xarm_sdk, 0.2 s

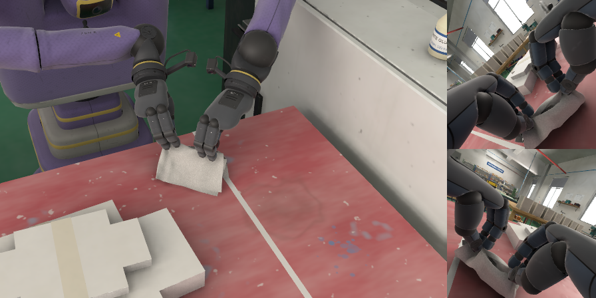R 623 43 871, 49 8 -87, 78 -49 39, 0, tips 18 26 105, 26 38 105, 7 38 105. L 673 97 869, 18 -27 -95, -61 73 -32, 0, tips 17 -30 106, 26 -43 106, 7 -43 106. Camera 1275 -193 1451, -67 36 -65, 44 90 4
right.set_servo_cartesian([623.4, 43.3, 870.9, 156.0, -17.7, 65.3])
right.set_gripper_position(0)
right.move_thumb(17.5, 26.1, 105.1)
right.move_index(26.3, 37.9, 105.3)
right.move_middle(7.2, 38.0, 105.3)
left.set_servo_cartesian([672.8, 97.4, 869.1, -161.4, -1.8, -140.9])
left.set_gripper_position(0)
left.move_thumb(16.7, -29.9, 106.0)
left.move_index(26.3, -42.7, 106.4)
left.move_middle(7.2, -42.7, 106.4)

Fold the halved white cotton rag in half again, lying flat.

right.set_servo_cartesian([615.1, 45.2, 868.3, 160.2, -18.2, 68.0])
right.move_thumb(18.5, 40.7, 100.3)
right.move_index(26.3, 29.8, 100.4)
right.move_middle(7.2, 34.8, 103.4)
left.set_servo_cartesian([661.1, 103.8, 867.3, -165.5, -1.8, -140.3])
left.move_thumb(20.7, -63.9, 88.2)
left.move_index(26.3, -21.9, 92.4)
left.move_middle(7.2, -30.9, 99.4)
